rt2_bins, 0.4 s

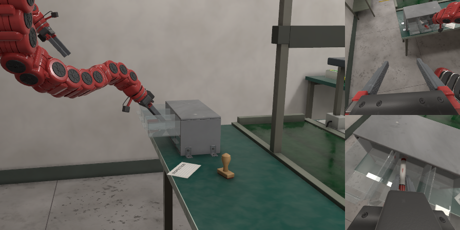R 777 -175 866, 58 -30 -76, -45 -89 1, 15. L 684 281 1126, 40 -49 -77, -78 -63 -1, 80. Camera -453 -1054 1265, 81 54 -24, 56 -83 0

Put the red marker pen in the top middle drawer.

0 128 128 126 127 125 128 229 128 128 128 128 128 128 0
